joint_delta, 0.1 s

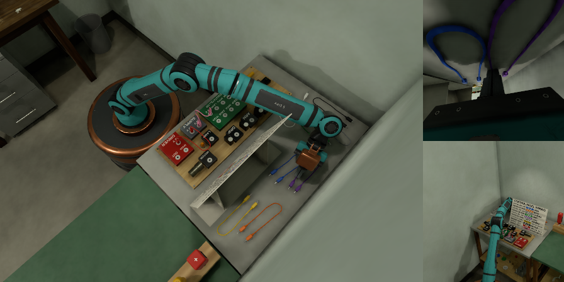R joints -36 44 59 -47 90 108, 934 429 3, 29 -68 -67, 92 40 0, 1. Camera 1059 23 1019, -39 18 -90, 55 84 -7

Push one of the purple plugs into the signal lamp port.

R498501498501502500499
